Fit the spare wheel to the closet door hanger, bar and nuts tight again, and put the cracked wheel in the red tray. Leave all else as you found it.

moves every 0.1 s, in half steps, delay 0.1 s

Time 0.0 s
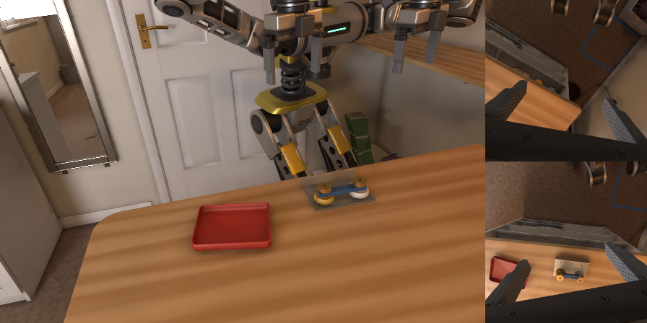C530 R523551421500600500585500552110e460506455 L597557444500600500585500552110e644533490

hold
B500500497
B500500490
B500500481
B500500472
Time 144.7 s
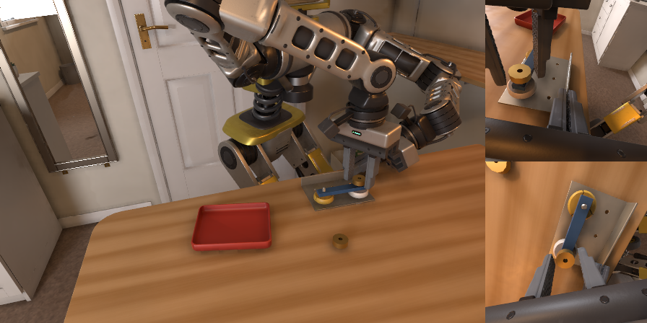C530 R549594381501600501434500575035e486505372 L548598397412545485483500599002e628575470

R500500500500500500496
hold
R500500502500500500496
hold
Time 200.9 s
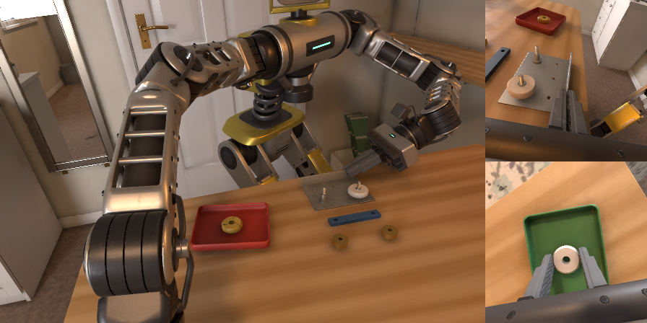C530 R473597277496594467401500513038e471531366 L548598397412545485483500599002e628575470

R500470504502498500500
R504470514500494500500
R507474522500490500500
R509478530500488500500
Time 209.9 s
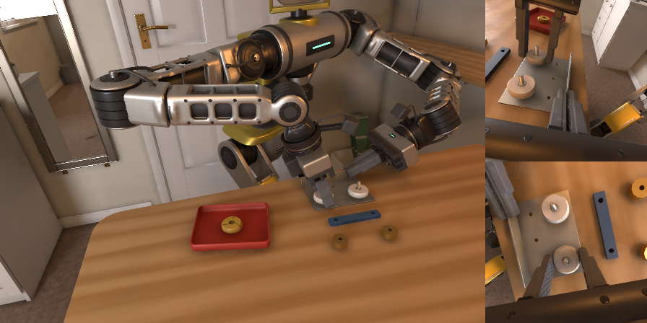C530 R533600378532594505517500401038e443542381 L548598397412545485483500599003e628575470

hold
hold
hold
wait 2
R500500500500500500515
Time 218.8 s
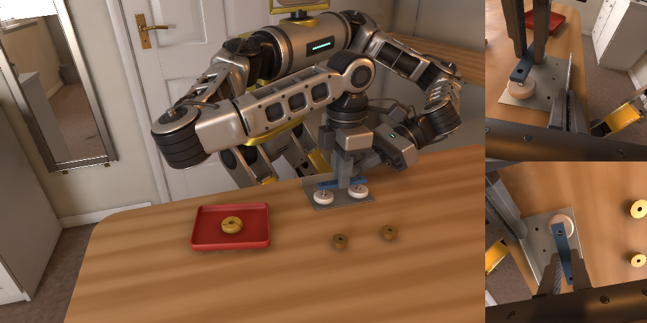C530 R540593379500600500517500401015e471555365 L548598396412545485483500599002e628575469

R500506500
R500506500
R500506500
R500506500
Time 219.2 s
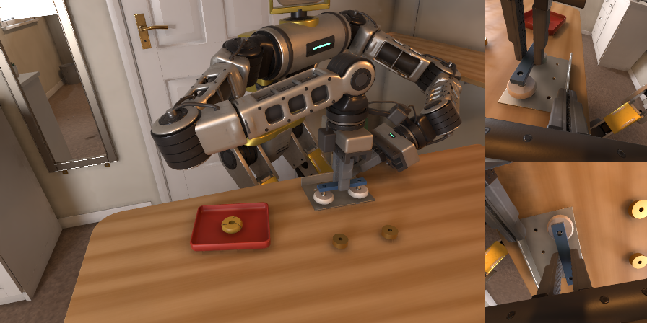C530 R540594379500600500517500401015e471555365 L548598397412545485483500599002e628575469

R500506500
R500506500
R500508500
R500508500
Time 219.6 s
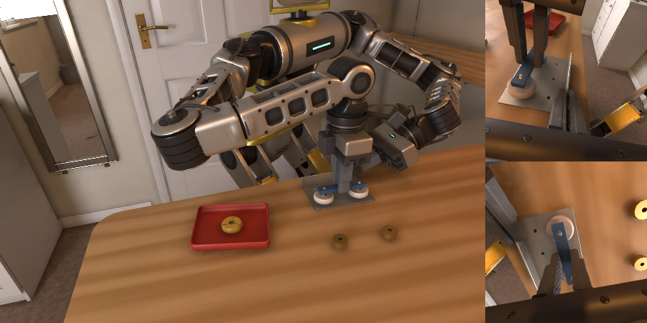C530 R540596379500600500517500401015e471555366 L548598397412545485483500599002e628575469

R500506500
R500504500
R500504500
hold
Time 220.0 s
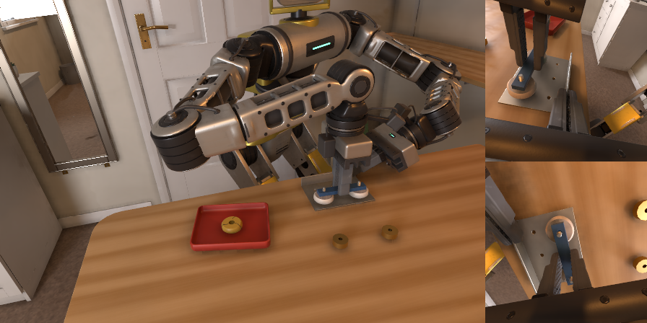C530 R540597379500600500517500401015e471556366 L548598397412545485483500599003e628575469

R500500500
hold
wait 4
R500500500500500500525
hold
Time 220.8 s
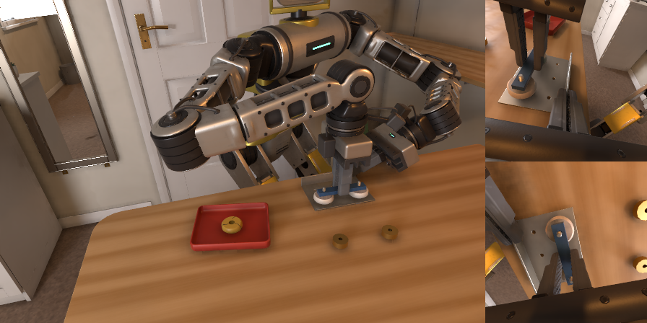C530 R540597379500600500517500401015e471556366 L548598396412545485483500599003e628575469

hold
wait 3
R500498500
R500496500
R500492500
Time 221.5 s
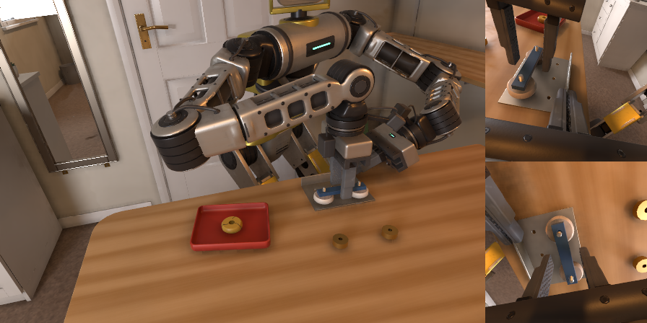C530 R540596379500600500517500401040e471556366 L548598397412545485483500599002e628575469

R500488500
R500484500
R500482500
R498482496500496500500
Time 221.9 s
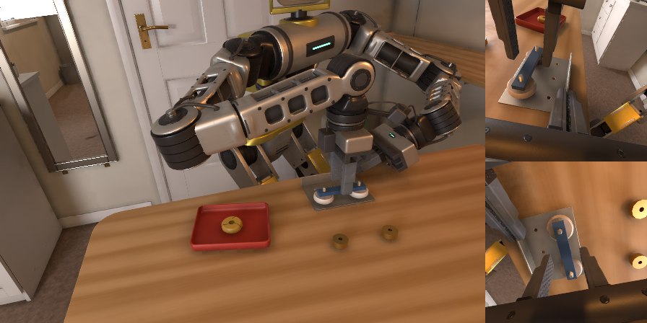C530 R540593379500600500517500401040e471555365 L548598396412545485483500599002e628575469

R498486490500492500500
R497492480500490500500
R495496472500486500500
R493498470500484500500
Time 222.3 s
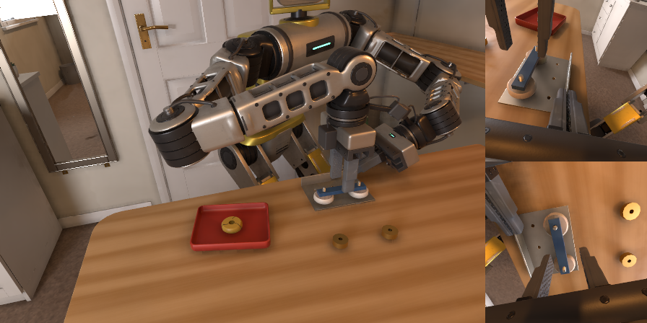C530 R540591376500600500523500403040e471554365 L548598397412545485483500599002e628575469

R493500470500482500500
R493502468500482500500
R493500468500482500500
R493500468500482500500
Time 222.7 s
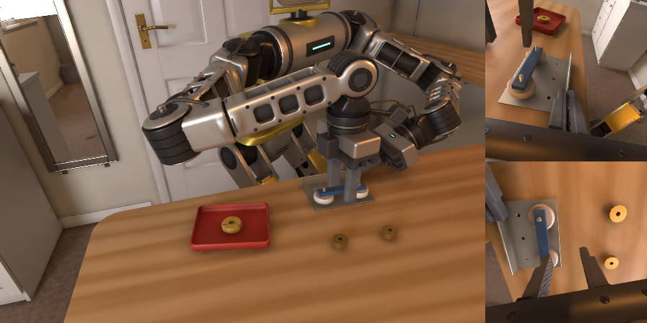C530 R538591369500600500536500407040e468553366 L548598397412545485483500599002e628575469

R493500468500484500500
R493500468500484500500
R493500468498484500500
R493502468498484500500
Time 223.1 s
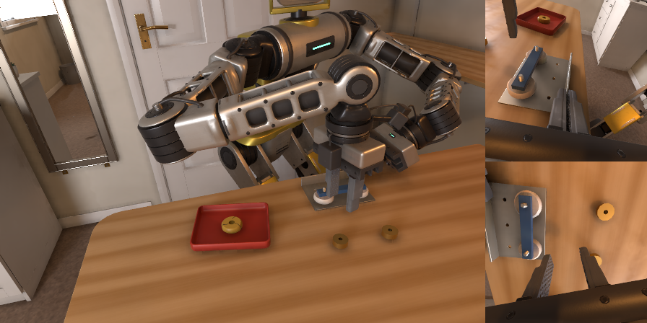C530 R536591362500600500548500412040e466553367 L548598397412545485483500599002e628575469

R491502468500486500500
R491506468500486500500
R493508468500486500500
R493512468500488500500
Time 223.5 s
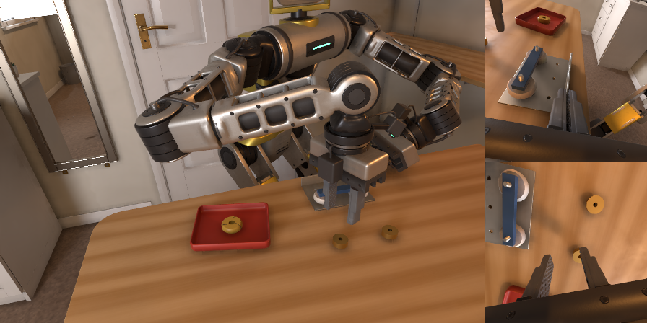C530 R534592354500600500559500419040e465552367 L548598397412545485483500599002e628575469

R493514472500490500500
R493518480500492500500
R496520486
R498520492498498500500
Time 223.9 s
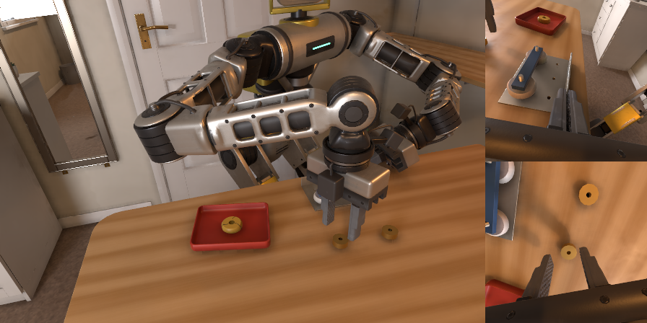C530 R533595349500600500564500423040e464553368 L548598397412545485483500599002e628575469

R500520498
R500516500500500500500
R500512500
R500508500
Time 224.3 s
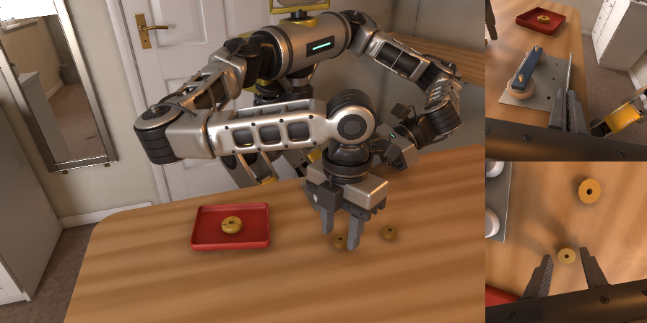C530 R533599348500600500564500423040e464554368 L548598397412545485483500599002e628575469

R500504500
R500502500
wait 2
R502502500
R504504500
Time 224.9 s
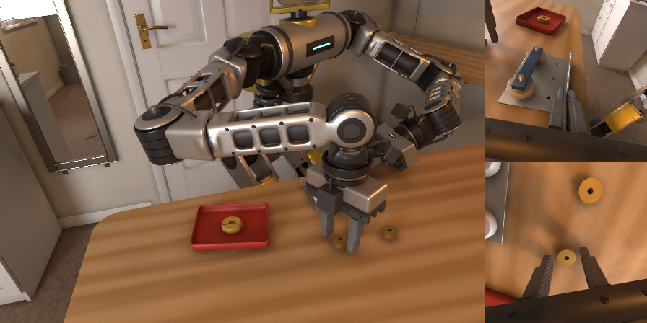C530 R533600348500600500564500423040e464554368 L548598397412545485483500599002e628575469

R504504500
R502504500
hold
hold
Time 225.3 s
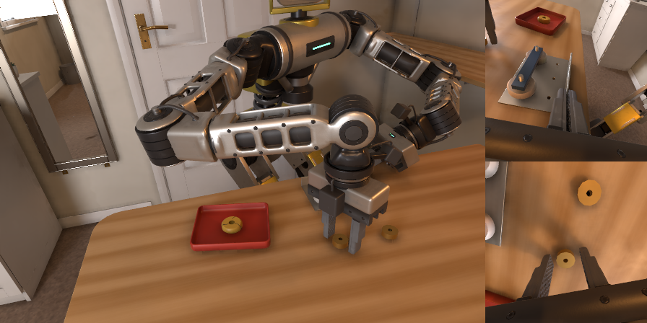C530 R533601348500600500564500423040e464555368 L548598397412545485483500599002e628575469

hold
R498500502500500500460
hold
R500500500
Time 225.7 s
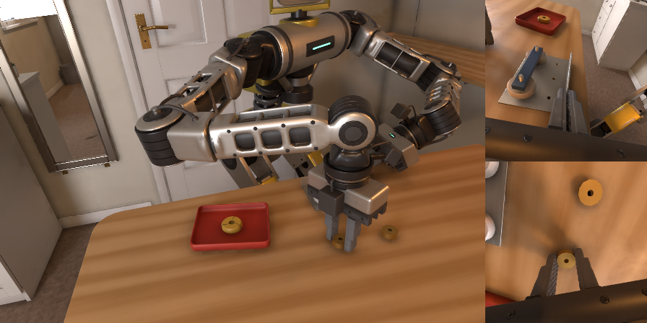C530 R533601349500600500564500423025e464555368 L548598397412545485483500599002e628575469

hold
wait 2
R500496500
R500494500
R500490500
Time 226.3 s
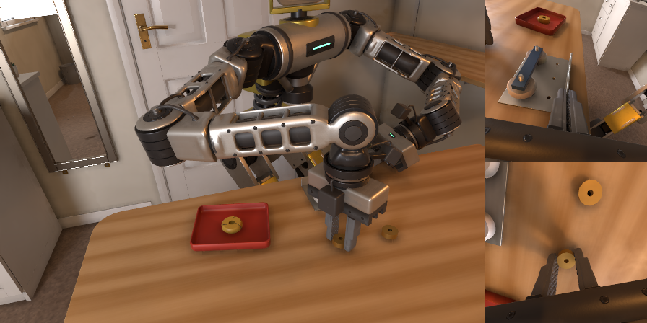C530 R533601349500600500564500423024e464555368 L548598397412545485483500599002e628575469

R500486500
R500482502
R500478504
R500476508
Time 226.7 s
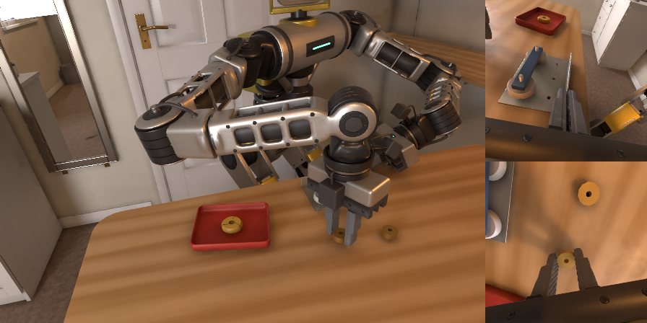C530 R533597349500600500564500423024e464554368 L548598396412545485483500599002e628575469

R500474514
R499478524
R501482530
R503486534
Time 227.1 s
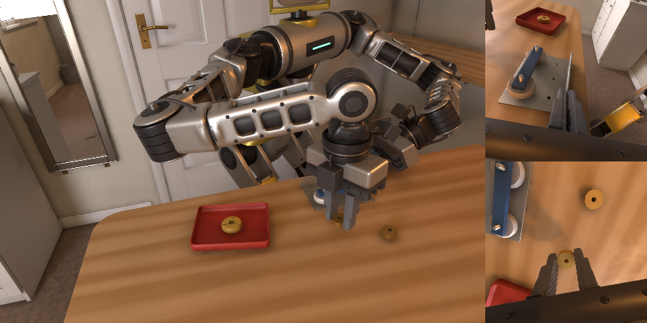C530 R533592353500600500564500423024e464553368 L548598396412545485483500599002e628575469

R503488534
R501490534
R501492536
R499494536
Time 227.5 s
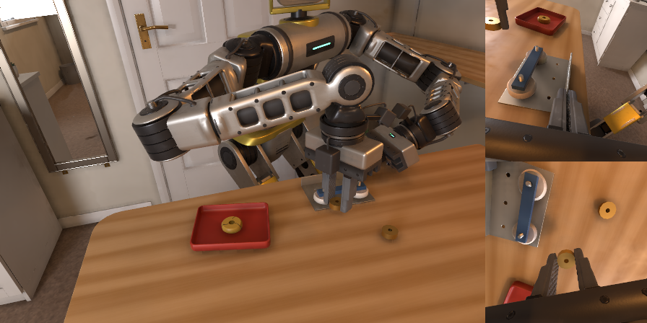C530 R534590361500600500564500423024e464552368 L548598396412545485483500599002e628575469

R499494536
R497496536
R497500536
R497504534
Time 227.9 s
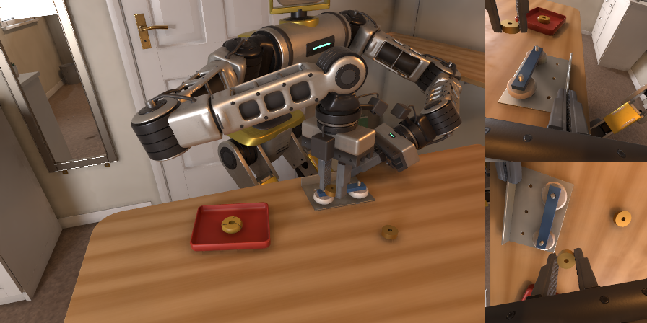C530 R533589369500600500564500423024e463552368 L548598396412545485483500599002e628575469

R495506532
R495506528
R495506522
R496506518
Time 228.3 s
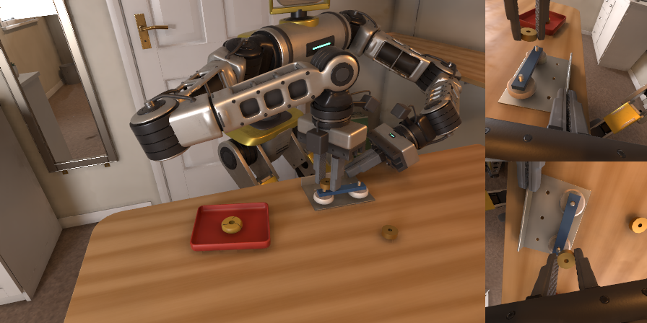C530 R533590375500600500564500423024e463552368 L548598396412545485483500599002e628575469

R496506514
R498504508
R500502504
R500502504
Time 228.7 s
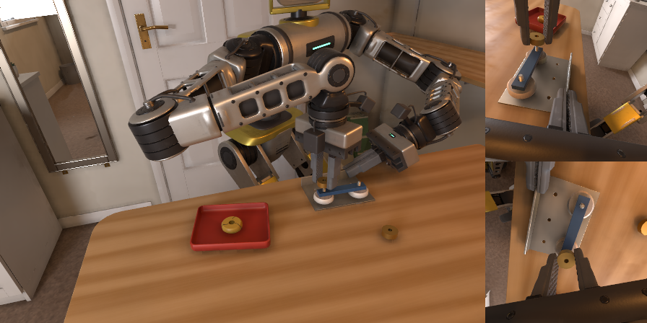C530 R532591378500600500564500423024e462552369 L548598396412545485483500599002e628575469

hold
R500500500
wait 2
R500500498
hold
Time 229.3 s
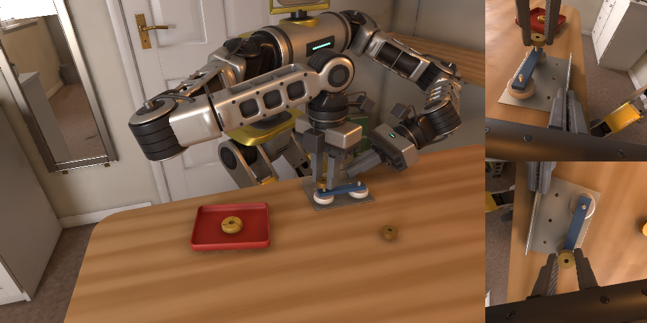C530 R532591378500600500564500423024e462552369 L548598396412545485483500599002e628575469

R500502498
hold
R500504500
hold
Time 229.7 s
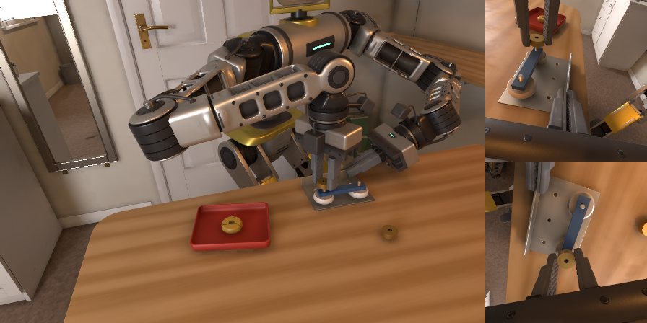C530 R532592378500600500564500423024e462552369 L548598396412545485483500599002e628575469

R500502500
R502502500
R500504500
R500504500
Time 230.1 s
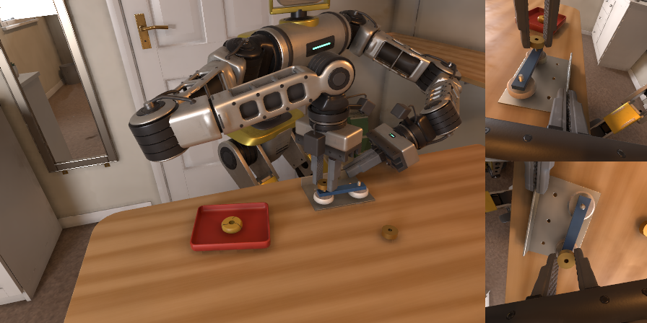C530 R532592378500600500564500423024e462553369 L548598396412545485483500599002e628575469

R500504500
hold
R500502500
R500504498
hold
R500500500 L500500500
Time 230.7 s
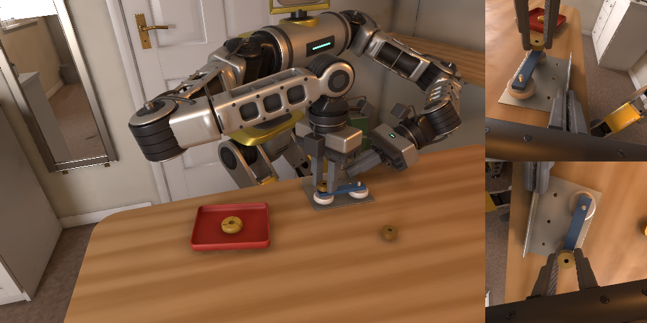C530 R532593378500600500564500423024e462553369 L548598396412545485483500599003e628575469

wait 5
R500500498500502500500
R500500498500508500500
R500502498500518500500
R500502500500528500500
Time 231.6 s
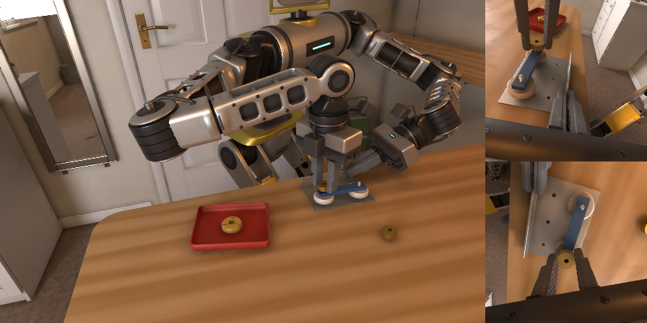C530 R532593378500600500560500420024e462553369 L548598396412545485483500599003e628575469

R500502500500534500500
R500502500500536500500
R500502500500536500500
R500502500500538500500
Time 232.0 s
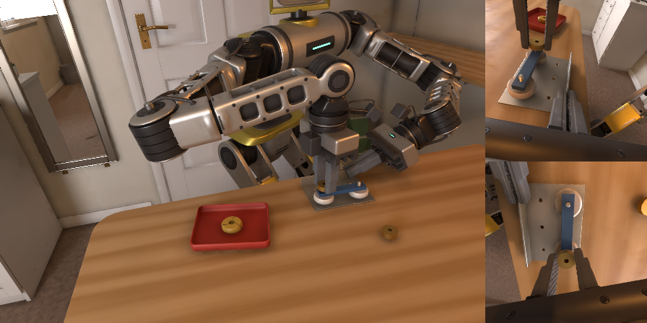C530 R532593378500600500538500408024e462553369 L548598396412545485483500599003e628575469

R500502500500538500500
R500502500500536500500
R500502500500536500500
R500502500500538500500
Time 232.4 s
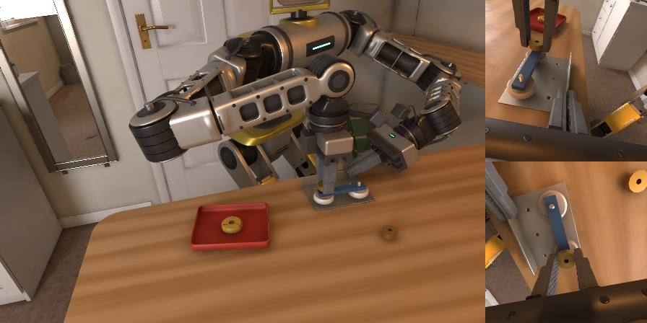C530 R532593378500600500507500400024e462553369 L548598396412545485483500599003e628575469

R500502500500538500500
R500502500500536500500
R500502500500536500500
R500502500500538500500
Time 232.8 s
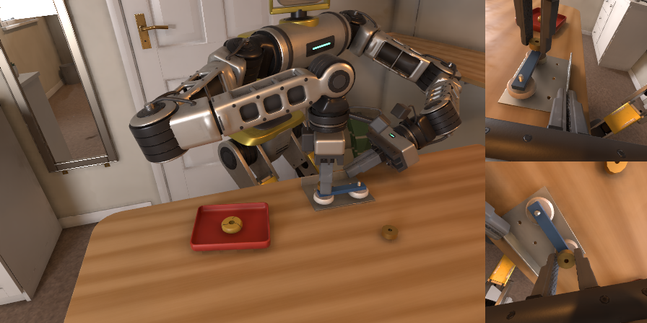C530 R532593378500600500482500402024e462553369 L548598396412545485483500599002e628575469

R500502500500538500500
R500502500500536500500
R500502500500536500500
R500502500500538500500
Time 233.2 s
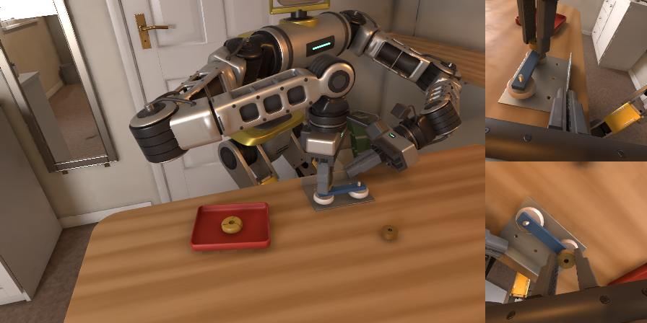C530 R532593377500600500455500411024e462553369 L548598396412545485483500599002e628575469

R500502500500538500500
R500500500500536500500
R500502500500536500500
R500502500500538500500
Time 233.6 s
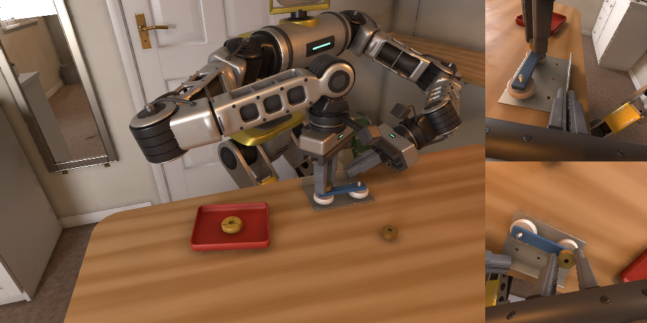C530 R532593377500600500429500430024e462554369 L548598396412545485483500599002e628575469

R500502500500538500500
R500502500500536500500
R500500500500536500500
R500502500500536500500
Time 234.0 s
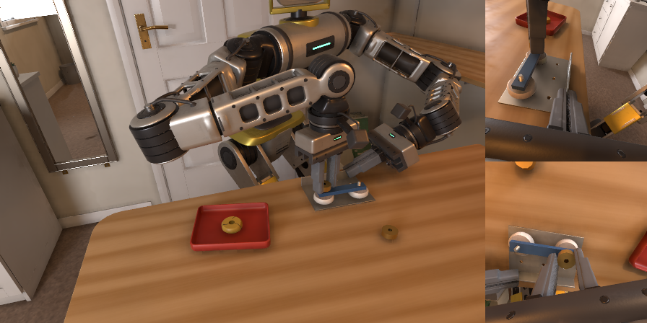C530 R532593377500600500414500449024e462554369 L548598396412545485483500599002e628575469

R500502500500536500500
R500502500500538500500
R500502500500538500500
R500502500500536500500
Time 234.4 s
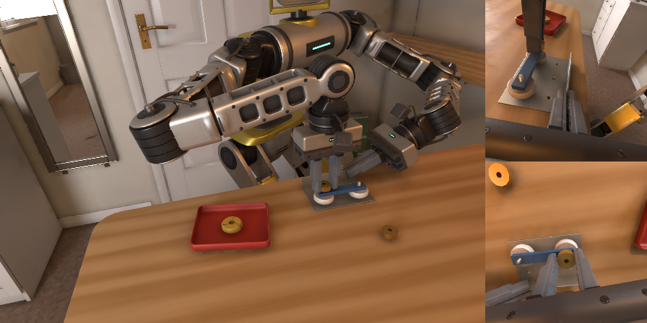C530 R532593377500600500403500476024e462554369 L548598396412545485483500599002e628575469

R500502502500536500500
R500500502500536500500
R500502500500536500500
R500502500500538500500
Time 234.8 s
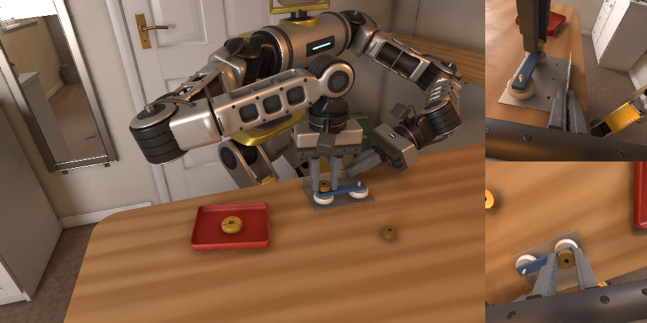C530 R532593377500600500400500504024e462554369 L548598396412545485483500599002e628575469

R500502500500538500500
R500502500500536500500
R500500500500536500500
R500502500500536500500
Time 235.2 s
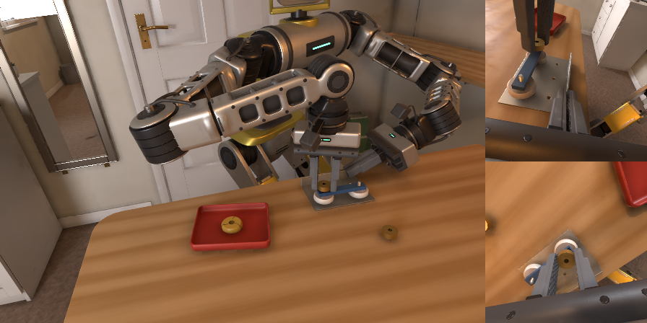C530 R532593377500600500405500532024e462554369 L548598396412545485483500599002e628575469

R500502500500536500500
R500502500500538500500
R500502500500538500500
R500500500500536500500
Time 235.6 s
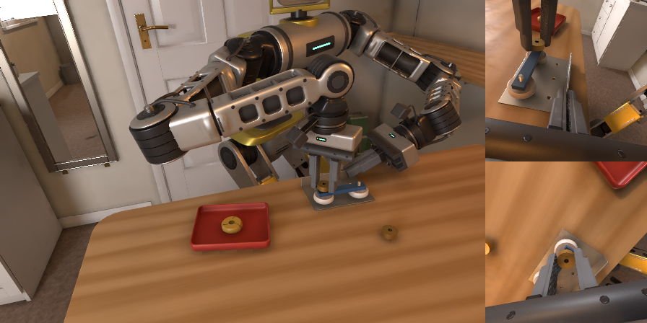C530 R532593377500600500418500558024e462554369 L548598396412545485483500599002e628575469

R500502500500534500500
R502502500500528500500
R502502500500520500500
hold
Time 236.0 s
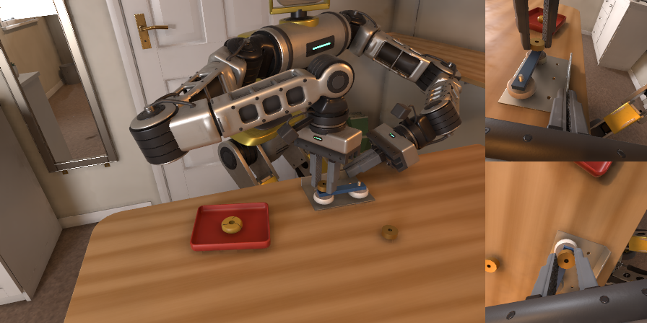C530 R531593377500600500434500575024e462554369 L548598396412545485483500599002e628575469

R500502500500502500500
hold
hold
R502502500500500500515
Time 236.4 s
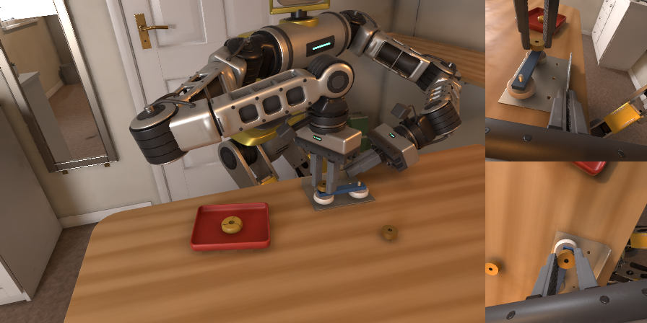C530 R531593377500600500436500577024e462554369 L548598396412545485483500599002e628575469

R502502500500500500512
hold
hold
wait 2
R500500500500492500500
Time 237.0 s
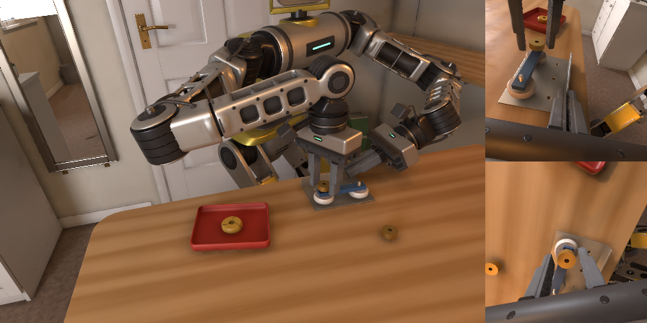C530 R532594377500600500436500577036e462554369 L548598396412545485483500599002e628575469

R500500500500486500500
R500500500500480500500
R500500500500468500500
R500500502500444500500
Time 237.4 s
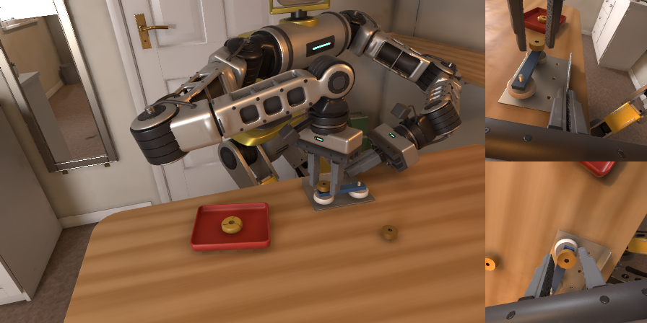C530 R532594377500600500429500571036e462554369 L548598396412545485483500599002e628575469

R500500502500420500500
R500500500500410500500
R500500500500410500500
R500500500500410500500
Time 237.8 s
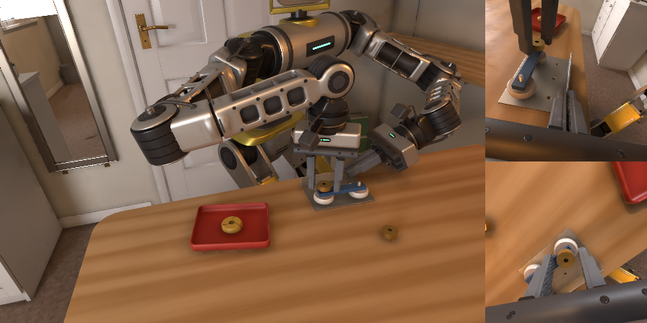C530 R532594378500600500403500523036e462555369 L548598396412545485483500599002e628575469

R500500500500410500500
R500500500500410500500
R500500500500408500500
R500500500500408500500
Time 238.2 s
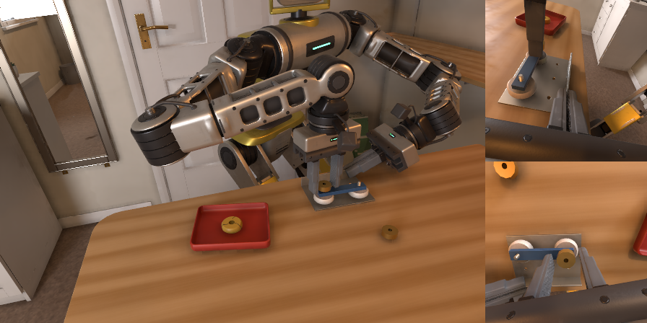C530 R532594378500600500410500456036e462555369 L548598396412545485483500599002e628575469

R500500500500410500500
R500500500500410500500
R500500500500410500500e498492500
R500500500500410500500
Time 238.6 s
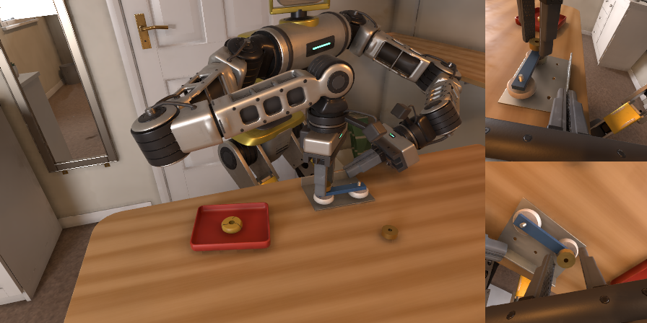C530 R532594378500600500460500408036e462555369 L548598396412545485483500599002e628575469

R500500498500410500500
R500500500500408500500
R500500500500412500500
R500500500500428500500
